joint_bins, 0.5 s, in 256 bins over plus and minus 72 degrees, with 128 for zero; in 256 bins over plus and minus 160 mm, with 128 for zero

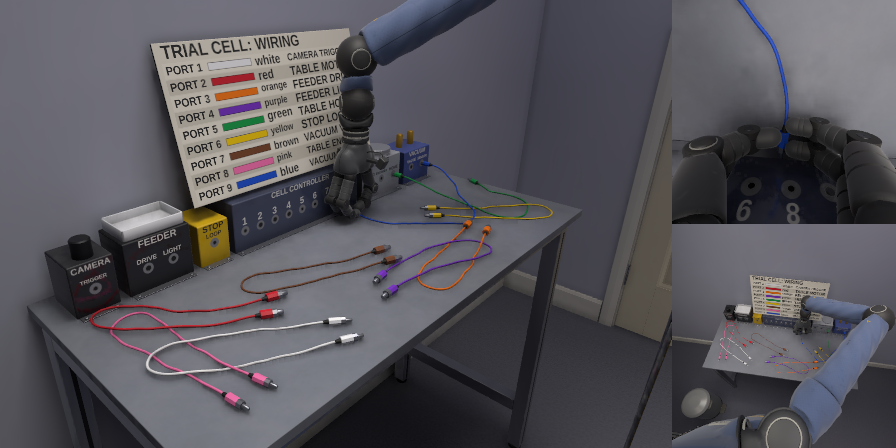R joints 88 61 -118 92 -60 -2 51, 707 -550 5, 0 0 -100, 34 94 0, 4, tips 0 -15 158, 15 11 160, -15 12 160. Torso joints 802. Camera 329 552 505, 33 -85 -41, -93 -36 0

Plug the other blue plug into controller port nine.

131 132 129 135 124 126 131 0 128 130 127 128 126 127 128 126 127 128
